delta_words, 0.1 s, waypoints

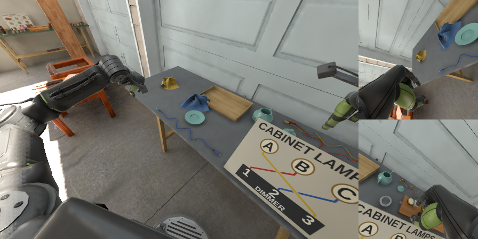R 450 273 256, 12 99 8, 79 -14 59, 14, tips 15 26 125, 15 68 125, 7 43 74, -10 40 66, -22 39 59. L -209 350 524, -33 91 24, -44 8 -89, 14, tips 15 -26 124, 15 -67 125, 6 -43 74, -10 -40 66, -21 -39 60. Base. Head 17 46. Camera 644, 0 72 70, 100 0 0

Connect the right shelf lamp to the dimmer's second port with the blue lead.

R away 1 tipaway 0 open 1t500500500i500500500m500500500r500500500l500500500 L away 1 close 1t500500500i499500500m500500499r500500499l500500499 B511567461 E497500
